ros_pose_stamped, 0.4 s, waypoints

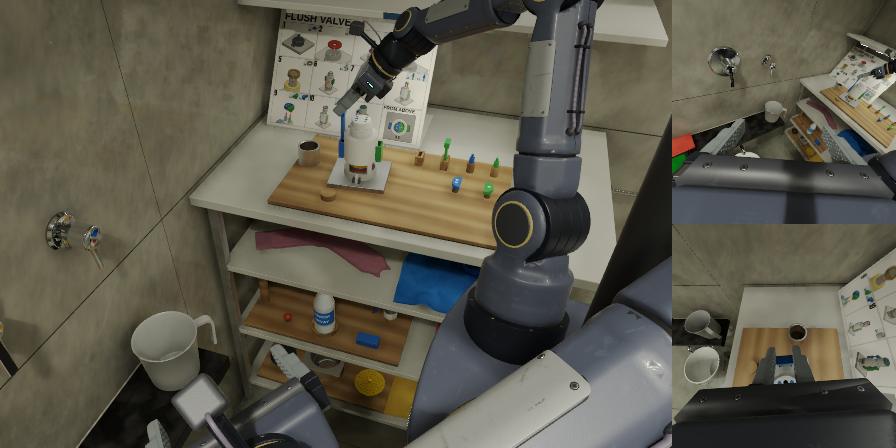R 486 -477 184, 65 9 -76, 14 -99 1, 23. L 310 285 294, 68 -59 -44, -59 -79 17, 110. Base. Camera 116 498 707, 29 -72 -63, -93 -36 -1
right_pose: {position: {x: 0.4863, y: -0.4772, z: 0.1844}, orientation: {x: -0.935, y: -0.066, z: -0.349, w: 0.022}}
right_gripper: {position: 0.0228}
left_pose: {position: {x: 0.3095, y: 0.2847, z: 0.2944}, orientation: {x: 0.818, y: -0.223, z: 0.477, w: 0.231}}
left_gripper: {position: 0.1100}
base: {forward: 0.0000, left: 0.0000, turn_left: 0.000}

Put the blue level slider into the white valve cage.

right_pose: {position: {x: 0.4875, y: -0.4758, z: 0.1505}, orientation: {x: -0.935, y: -0.062, z: -0.349, w: 0.021}}
right_gripper: {position: 0.0000}
left_pose: {position: {x: 0.3092, y: 0.2848, z: 0.2947}, orientation: {x: 0.818, y: -0.223, z: 0.477, w: 0.232}}
